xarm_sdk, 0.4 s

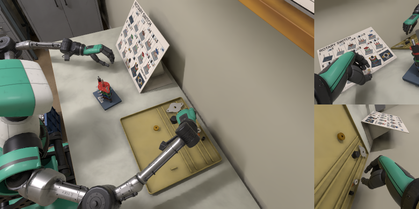R 756 -281 79, 54 -4 -84, 10 100 2, 7, tips 16 31 124, 16 63 126, 7 43 74, -10 41 66, -21 39 59. L 569 224 79, 50 -43 -75, -75 22 -63, 20, tips 15 -30 124, 21 -64 125, 4 -65 125, -12 -65 122, -27 -67 109. Base. Camera 432 -577 806, 27 51 -82, 89 -45 2
right.set_servo_cartesian([755.8, -281.2, 79.0, 178.9, 32.9, 173.8])
right.set_gripper_position(62)
right.move_thumb(15.5, 31.0, 124.4)
right.move_index(15.6, 62.7, 125.5)
right.move_middle(6.6, 43.4, 73.9)
right.move_ring(-10.0, 40.6, 65.7)
right.move_little(-21.2, 38.6, 59.3)
left.set_servo_cartesian([568.9, 223.9, 78.6, -140.0, -12.2, -116.3])
left.set_gripper_position(174)
left.move_thumb(14.8, -29.5, 124.3)
left.move_index(21.0, -63.9, 125.2)
left.move_middle(4.1, -64.6, 124.9)
left.move_ring(-12.4, -65.0, 121.7)
left.move_little(-27.4, -67.1, 109.3)
base.move(0.0, 0.0, 0.0)

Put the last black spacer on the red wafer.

right.set_servo_cartesian([791.9, -332.9, 53.0, 179.9, 35.1, 175.5])
right.set_gripper_position(67)
right.move_thumb(15.6, 31.5, 124.4)
right.move_index(15.4, 61.8, 125.6)
right.move_middle(6.5, 43.5, 73.6)
right.move_ring(-10.0, 40.6, 65.1)
right.move_little(-21.0, 38.6, 59.4)
left.set_servo_cartesian([569.3, 223.9, 78.1, -140.0, -12.3, -116.3])
left.set_gripper_position(177)
left.move_thumb(14.8, -29.3, 124.3)
left.move_index(21.0, -64.0, 125.3)
left.move_middle(4.1, -64.1, 124.9)
left.move_ring(-12.5, -65.2, 121.7)
base.move(0.1, 0.0, 0.0)
